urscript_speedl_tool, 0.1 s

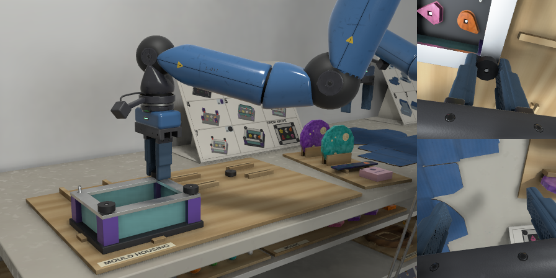R 444 204 1402, 0 100 0, -77 0 -63, 94. L -97 259 895, 0 100 0, -61 0 80, 26. Base. Camera 345, 0 21 98, 100 -1 0

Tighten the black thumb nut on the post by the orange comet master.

speedl(in_tool([0.000, 0.000, 0.000, 0.00, 0.00, 0.00]), a=5) # right
rq_move(0) # right
speedl(in_tool([0.000, -0.001, 0.010, 0.00, 0.00, 0.59]), a=5) # left
rq_move(254) # left
set_base([0.000, 0.000, 0.00])
